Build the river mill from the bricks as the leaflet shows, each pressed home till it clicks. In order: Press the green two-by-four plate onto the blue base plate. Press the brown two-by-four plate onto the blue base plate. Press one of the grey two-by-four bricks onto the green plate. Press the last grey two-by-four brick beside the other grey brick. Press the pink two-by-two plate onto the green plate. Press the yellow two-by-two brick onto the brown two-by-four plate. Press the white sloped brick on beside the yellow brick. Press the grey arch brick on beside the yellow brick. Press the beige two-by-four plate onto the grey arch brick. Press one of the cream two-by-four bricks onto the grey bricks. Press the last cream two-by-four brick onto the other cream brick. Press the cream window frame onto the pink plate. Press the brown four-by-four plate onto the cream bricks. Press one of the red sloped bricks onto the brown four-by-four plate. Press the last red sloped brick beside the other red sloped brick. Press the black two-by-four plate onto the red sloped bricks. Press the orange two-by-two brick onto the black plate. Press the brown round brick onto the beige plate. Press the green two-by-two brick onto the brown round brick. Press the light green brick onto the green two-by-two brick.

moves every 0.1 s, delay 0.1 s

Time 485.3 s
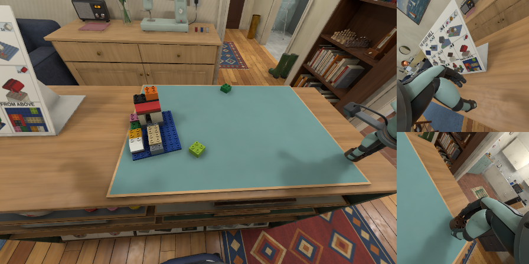C550 R603578300499600500592501538026t512519604i518558605m503556605e631532233 L410554287499600500574501433044t512489604i518433605m503433605e373519220 E491532

R466486508500491500500t501514497i499491498m500496499
R460494508500486500500
R458498507500484500500m500495499
R459498507500484500500
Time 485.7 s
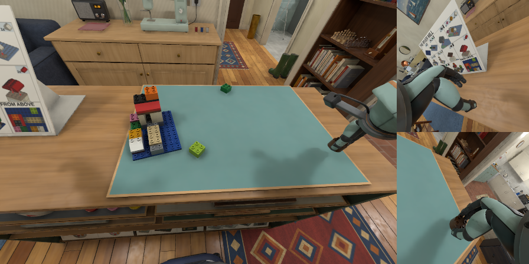C550 R588574304500600500585500553026t512519604i518558605m503557605e629528244 L410554287499600500574501433044t512489604i518433605m503433605e373519220 E491532

R459497507500484501500
R458498507500484501500
R458498507501484501500
R459498508500483501500
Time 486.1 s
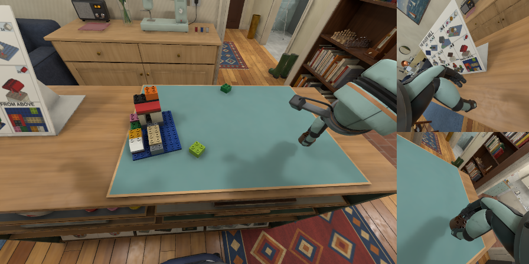C550 R570574307500600500570500571025t512519604i518558605m503556605e623524258 L410554287499600500574501433044t512489604i518433605m503433605e373519219 E491532

R459499508500483501500
R459500508500484501500e477493529
R458499508500484501500
R458498508501484501500
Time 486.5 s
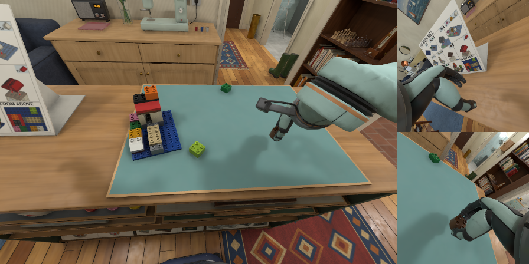C550 R552573311500600499550501586025t512519604i518558605m503556605e614521271 L410553286499600500574501433044t512489604i518433605m503433605e373519219 E491532

R458498505501484501500
R458499501500483501500
R458500500500483501500
R458500499500484501500
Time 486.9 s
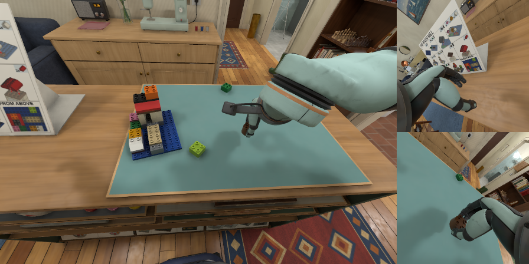C550 R533573313500600499527501596025t512519604i518558605m503556605e603519283 L410553286499600500574501433044t512489604i518433605m503433605e373519219 E491532

R458499499500484501500
R459499498501483501500
R459499498501483501500
R459499498500484501500
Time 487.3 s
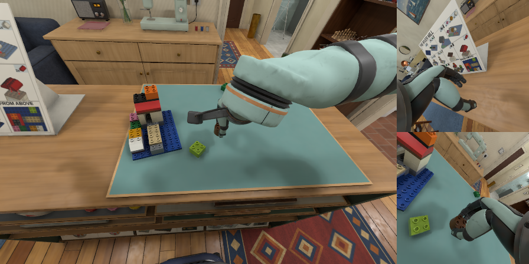C550 R515573312501600500503500600025t512519604i518558605m503556605e590518291 L410553286499600500574501433044t512489604i518433605m503433605e373519219 E491532

R459498499500484501500
R459498500500484501500
R462498500500485501500
R466499500501487501500
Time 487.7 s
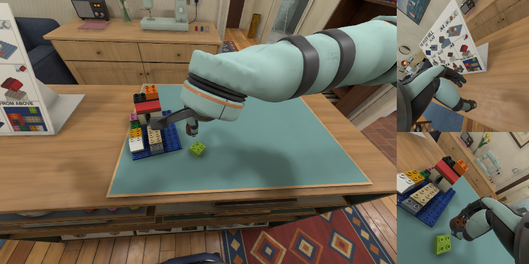C550 R497573312501600499479501598025t512519604i518558605m503556605e577519297 L410553286499600500574501433044t512489604i518433605m503433605e373519219 E491532

R474505499501491501500
R485513498500495501500
R494516498
R499513499
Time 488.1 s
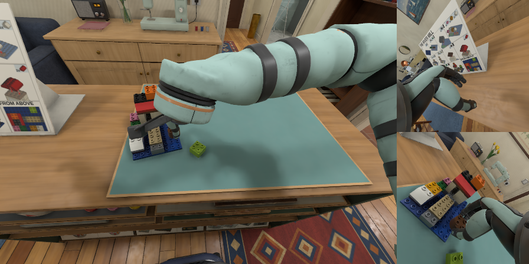C550 R487577312501600499468501595025t512519604i518558605m503556605e569522300 L410553286499600500574501433044t512489604i518433605m503433605e374519219 E491532

R501508499
R501503499
hold
hold
